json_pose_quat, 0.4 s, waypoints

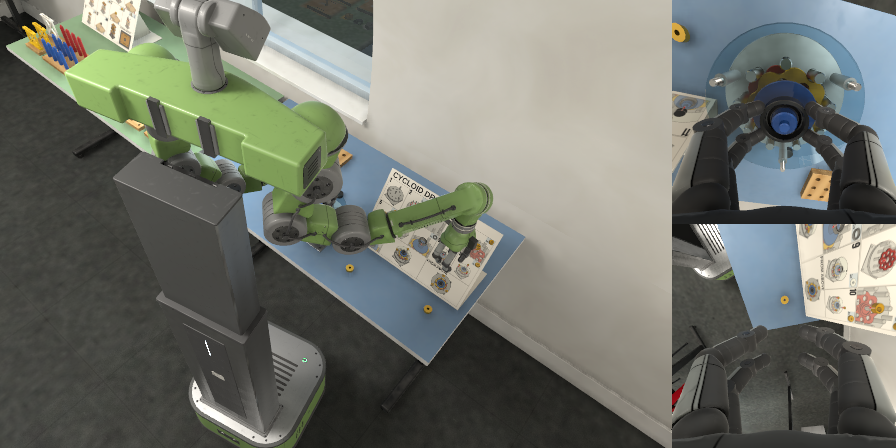R 296 -517 311, -1 0 -100, 92 -40 -1, 34, tips 19 -25 146, 18 24 146, -18 25 146, -18 -24 145. L 435 -28 139, 0 -1 -100, 5 100 -1, 43, tips 19 30 146, 18 -29 146, -18 -30 146, -18 30 146. Base. Camera -586 -561 1462, 57 26 -78, 45 -89 4
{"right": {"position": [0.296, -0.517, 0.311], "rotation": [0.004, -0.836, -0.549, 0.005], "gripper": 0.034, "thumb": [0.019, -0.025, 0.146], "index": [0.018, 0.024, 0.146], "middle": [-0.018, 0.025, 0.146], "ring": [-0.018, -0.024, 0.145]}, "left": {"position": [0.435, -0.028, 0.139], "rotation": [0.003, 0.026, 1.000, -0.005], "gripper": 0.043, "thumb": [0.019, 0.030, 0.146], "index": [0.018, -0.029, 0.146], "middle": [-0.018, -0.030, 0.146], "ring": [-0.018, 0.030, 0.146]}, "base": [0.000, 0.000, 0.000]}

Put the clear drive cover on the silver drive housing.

{"right": {"position": [0.312, -0.513, 0.233], "rotation": [-0.001, -0.650, -0.760, 0.003], "gripper": 0.036, "thumb": [0.019, -0.026, 0.147], "index": [0.018, 0.026, 0.146], "middle": [-0.018, 0.026, 0.146], "ring": [-0.018, -0.026, 0.146]}, "left": {"position": [0.433, -0.013, 0.176], "rotation": [0.001, 0.020, 1.000, -0.004], "gripper": 0.054, "thumb": [0.019, 0.036, 0.146], "index": [0.018, -0.036, 0.146], "middle": [-0.018, -0.036, 0.146], "ring": [-0.018, 0.036, 0.146]}}
